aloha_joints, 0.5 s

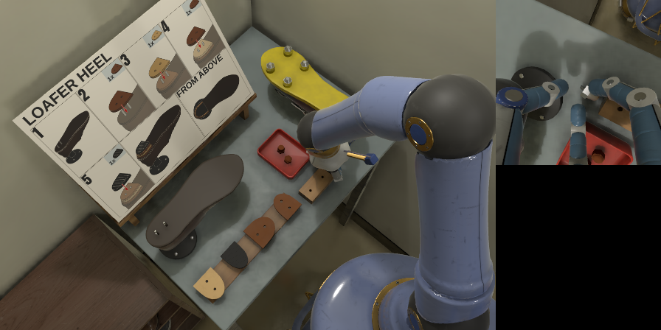R joints 31 28 15 128 -53 33 -53, 388 -189 38, -5 -32 -95, 13 94 -32, 26, tips 0 -21 147, 18 11 147, -18 10 147. Torso joints 512. Base. Camera 206 227 1008, 30 -26 -92, -74 -68 -5
[0.545, 0.493, 0.267, 2.230, -0.920, 0.575, -0.921, 0.18, 0.000, -0.021, 0.147, 0.018, 0.011, 0.147, -0.018, 0.010, 0.147, 0.512, 0.000, 0.000, 0.000]

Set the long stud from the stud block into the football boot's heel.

[0.560, 0.529, 0.272, 2.227, -0.979, 0.560, -0.872, 0.18, 0.000, -0.020, 0.147, 0.018, 0.011, 0.147, -0.018, 0.010, 0.147, 0.512, 0.000, 0.000, 0.000]
